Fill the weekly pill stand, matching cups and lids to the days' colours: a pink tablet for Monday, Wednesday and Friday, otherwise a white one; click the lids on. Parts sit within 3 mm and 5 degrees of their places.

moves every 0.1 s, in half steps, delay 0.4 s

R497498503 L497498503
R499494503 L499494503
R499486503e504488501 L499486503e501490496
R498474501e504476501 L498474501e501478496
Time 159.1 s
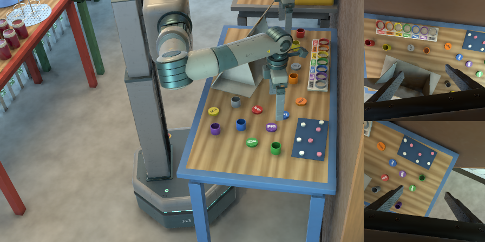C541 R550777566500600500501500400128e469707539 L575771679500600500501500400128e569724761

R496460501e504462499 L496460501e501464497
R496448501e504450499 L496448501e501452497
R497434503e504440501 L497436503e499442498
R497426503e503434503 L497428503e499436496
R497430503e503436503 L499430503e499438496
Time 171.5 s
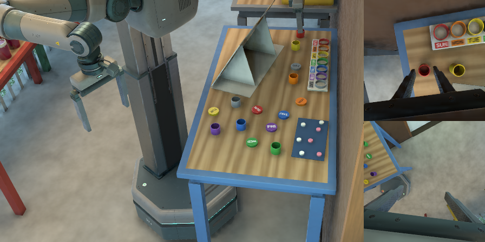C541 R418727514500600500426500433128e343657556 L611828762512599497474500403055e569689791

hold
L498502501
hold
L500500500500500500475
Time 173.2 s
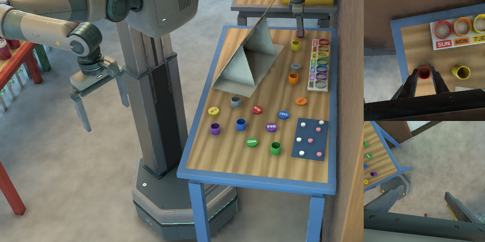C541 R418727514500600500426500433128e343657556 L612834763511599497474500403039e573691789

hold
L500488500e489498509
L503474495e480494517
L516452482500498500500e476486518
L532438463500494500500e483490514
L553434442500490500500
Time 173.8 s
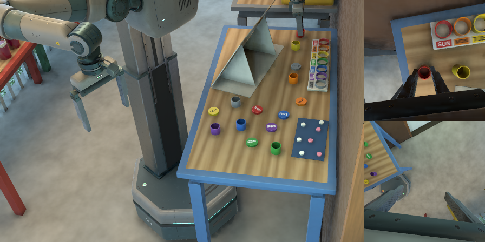C541 R418727514500600500426500433128e343657556 L611833763511599497474500403039e573691789

L572436424500486500500
L581450413500484500500
L586462412500486500500
L578476422500488500500e545530460
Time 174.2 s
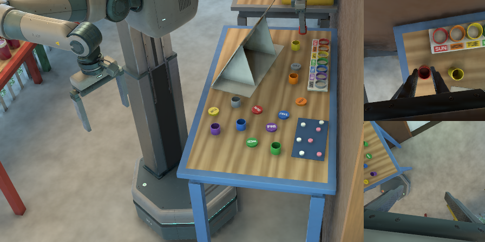C541 R418727514500600500426500433128e343657556 L614828760511599497475500403039e570690791

L564488433
L542500454499494498500
L522510471
L510510487
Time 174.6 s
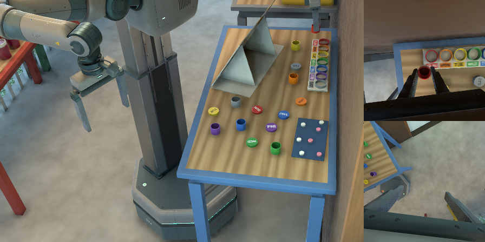C541 R418727514500600500426500433128e343656555 L626819748511599498483500401039e574691788

hold
hold
hold
hold
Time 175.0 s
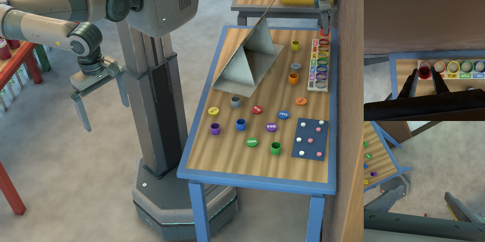C541 R418727514500600500426500433128e343657556 L635819739511599498487500401039e579695783

L496510501
L496520501
L494532500
L494540500
L494540500
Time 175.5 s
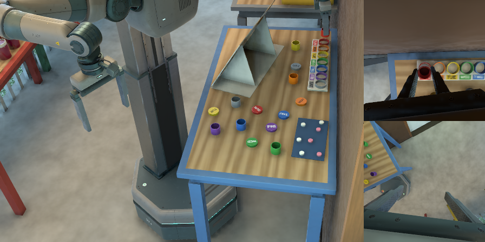C541 R418727514500600500426500433128e343657556 L635820738512599498487500401039e580696782

L494538502
L497530500
L498524501500500500515
hold
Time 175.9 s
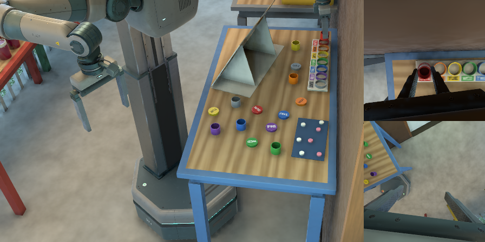C541 R418727514500600500426500433128e343657556 L635824738512599498487500401039e582697780

hold
hold
hold
hold
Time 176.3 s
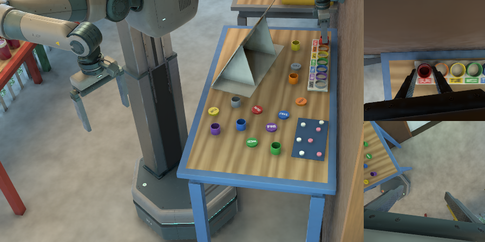C541 R418727514500600500426500433128e343657556 L634830738512599498487500401047e585699777

L499488498
L499476498
L496456493500498500500
L489444483502496499500
L472442463500492497500
L454448442500488494500
